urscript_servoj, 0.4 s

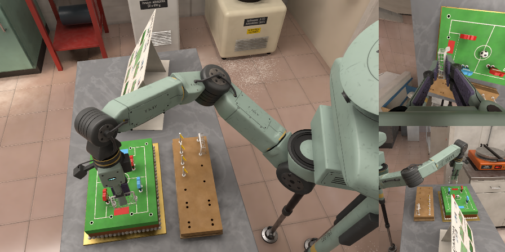R joints 30 115 -77 82 -56 99 34, 706 191 177, -10 18 -98, 44 -87 -21, 15. Torso joints 616. Base. Camera 461 481 907, 12 -60 -79, -98 -20 0
servoj([0.5169, 2.0046, -1.3475, 1.4365, -0.9740, 1.7236, 0.5912])
rq_move(223)
set_torso([0.616])
set_base([0.000, 0.000, 0.0000])

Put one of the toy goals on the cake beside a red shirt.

servoj([0.4729, 1.9451, -1.3703, 1.4404, -1.0613, 1.6678, 0.7364])
rq_move(235)
set_torso([0.617])
set_base([0.000, 0.000, 0.0001])
